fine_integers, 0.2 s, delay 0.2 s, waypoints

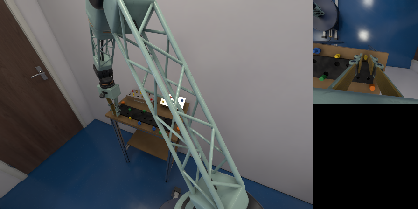R 774 243 922, 0 0 -100, 71 71 0, 24. Base. Head -21 39. Camera 60 179 1523, 72 -28 -63, -36 -93 0
77377,24289,92162,-12034,-28992,-26,2365,0,0,0,-3671,6823

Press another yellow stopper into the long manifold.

77387,24292,92006,-11986,-29079,-42,1065,-5,-2,-10,-3654,6828
